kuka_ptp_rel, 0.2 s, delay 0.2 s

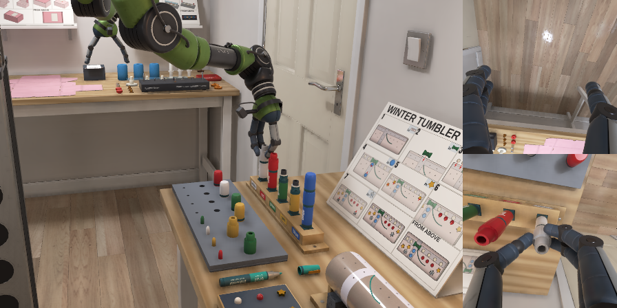R joints -25 21 57 -38 -90 -71, 548 -77 102, 0 0 -100, -17 98 0, 15, tips 0 -16 144, 12 14 146, -12 18 146. L joints 65 31 64 -38 -110 -74, 253 741 238, 0 0 -100, -100 0 0, 126, tips 0 75 145, 12 -74 147, -12 -74 147. Torso joints 841. Base. Camera 22 -1178 519, 34 88 -33, 93 -36 2

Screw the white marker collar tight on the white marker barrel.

R: GRIP(0.1)
